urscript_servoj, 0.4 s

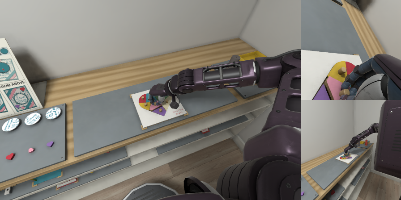R joints 96 67 -121 120 58 -30 28, 449 -188 43, 5 1 -100, 76 65 5, 4, tips 13 31 104, 20 49 105, 5 45 105, -9 35 48, -19 34 44. Torso joints 636. Base. Head -22 52. Camera 120 -31 530, 57 -23 -79, -37 -93 0
servoj([1.6700, 1.1744, -2.1129, 2.0912, 1.0125, -0.5177, 0.4909])
rq_move(243)
set_thumb([0.013, 0.031, 0.104])
set_index([0.020, 0.049, 0.105])
set_middle([0.005, 0.045, 0.105])
set_ring([-0.009, 0.035, 0.048])
set_little([-0.019, 0.034, 0.044])
set_torso([0.636])
set_base([0.000, 0.000, 0.0000])
set_head([-0.3827, 0.9078])

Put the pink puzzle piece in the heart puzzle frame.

servoj([1.6576, 1.1703, -2.1067, 2.0922, 0.9863, -0.5236, 0.5114])
rq_move(255)
set_thumb([0.014, 0.038, 0.102])
set_index([0.019, 0.044, 0.103])
set_middle([0.005, 0.044, 0.104])
set_little([-0.018, 0.034, 0.044])
